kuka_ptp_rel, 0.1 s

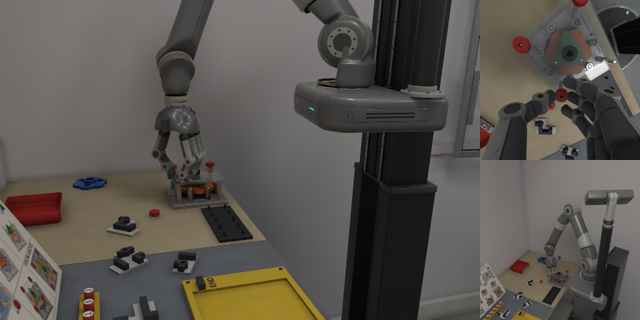R joints 30 36 20 127 -39 25 -138, 467 -85 99, 0 0 -100, -86 51 0, 20, tips 0 -20 175, 30 14 176, 0 23 179, -30 14 176. Torso joints 873. Base. Camera 500 1081 467, -16 -95 -28, -99 16 2

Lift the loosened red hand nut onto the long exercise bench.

PTP_REL {A1 1.15, A2 0.25, A3 1.35, A4 0.08, A5 -2.16, A6 0.42, A7 -5.39}
GRIP(5.0)
